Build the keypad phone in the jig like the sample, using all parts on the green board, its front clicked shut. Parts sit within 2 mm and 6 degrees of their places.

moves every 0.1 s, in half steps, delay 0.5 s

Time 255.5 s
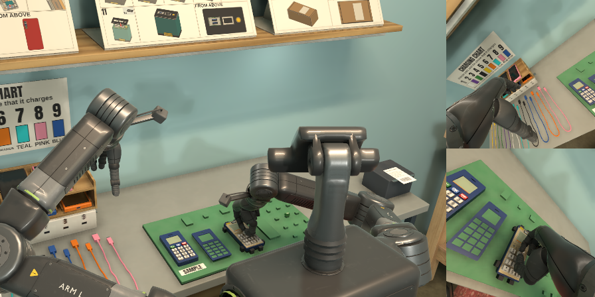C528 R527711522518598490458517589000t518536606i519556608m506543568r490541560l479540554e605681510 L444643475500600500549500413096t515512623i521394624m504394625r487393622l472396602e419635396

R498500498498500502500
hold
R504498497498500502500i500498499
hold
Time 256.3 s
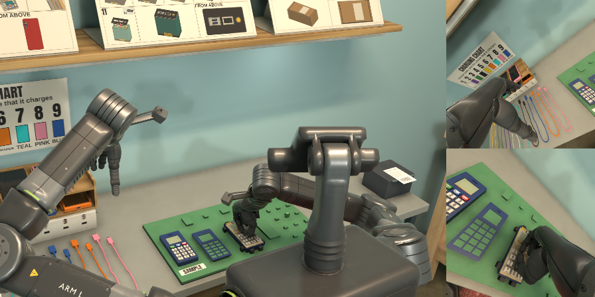C528 R526712522514598486456519588000t518538605i519555607m507543568r490541560l478540554e606682510 L444643475500600500549500413096t515512623i521394624m504394625r487393622l472396602e419635396

hold
hold
Rt500498500i500501500
Rt499497500i499502500
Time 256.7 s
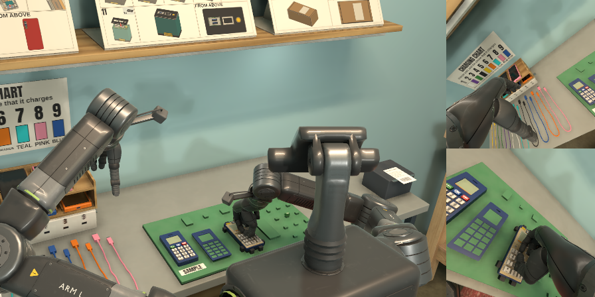C528 R526712522514598486456519588000t518538606i519556608m507543573r490540565l479539558e607682510 L444643475500600500549500413096t515512623i521394624m504394625r487393622l472396602e419635396

Rt500497500i499502500
R502496500
hold
R500496502
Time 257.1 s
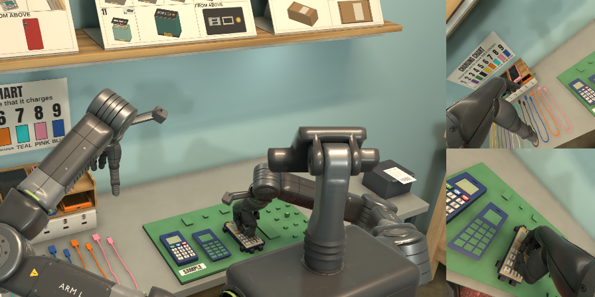C528 R526712522514598486456519588000t518538606i519557608m507543575r490540566l479539560e607682510 L444643475500600500549500413096t515512623i521394624m504394625r487393622l472396602e419635396

R498498502
R498498502
R500498502
R500490502
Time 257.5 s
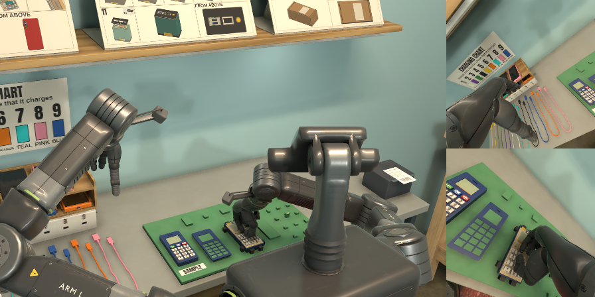C528 R526712522514598486456519588001t518535606i518559608m507543575r490540566l479539560e607682510 L444643475500600500549500413096t515512623i521394624m504394625r487393622l472396602e419635396

R502480500
R508474511
R518476528502500502500
R534480554505500505500
